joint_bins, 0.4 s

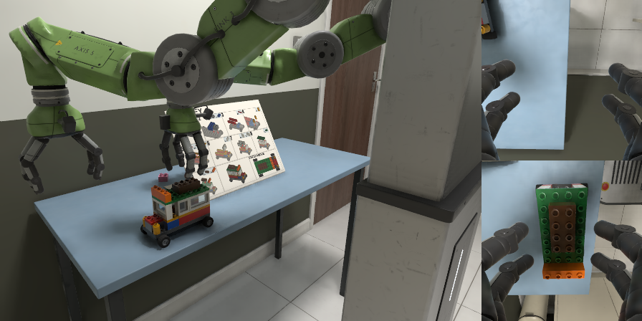R joints -47 -8 59 43 39 -117 -94, 379 124 162, 0 -1 -100, -100 -1 0, 62, tips 19 -39 147, 18 39 147, -18 39 147, -18 -39 147. L joints 26 -17 57 64 47 -130 -70, 435 369 185, 1 0 -100, 1 100 0, 90, tips 18 53 146, 18 -53 147, -18 -53 147, -18 53 146. Torso joints 831. Base. Camera -232 518 413, 69 -66 -31, -69 -72 0

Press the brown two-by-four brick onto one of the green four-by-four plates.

130 124 132 130 130 125 128 133 128 126 128 128 130 128 128 130 128 128 126 128 128 128 128 128 128 128 128 182 128 128 128 128 128 128 128 128 128 128 128 128 128 128 128 128
